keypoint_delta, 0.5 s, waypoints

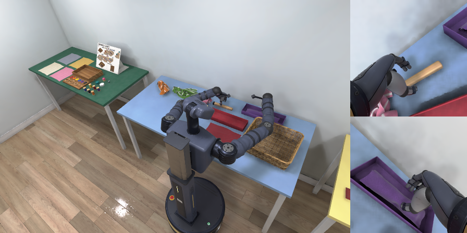R 609 1250 1336, -1 100 -3, 44 3 90, 42, tips 13 13 124, 21 72 126, 4 69 125, -12 65 121, -27 68 109. L 303 1278 1488, 0 100 0, -58 0 -82, 52, tips 15 -14 124, 23 -80 126, 6 -81 125, -10 -40 66, -21 -39 59. Base. Camera 1336, -7 69 72, 99 10 0

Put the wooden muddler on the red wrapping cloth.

R480440482500500496502501505t500500500i500500500m500500500r500500500l500500500 L501528500497500498504500504t500501500i500500500m500500500r500500500l500500500 B500500500
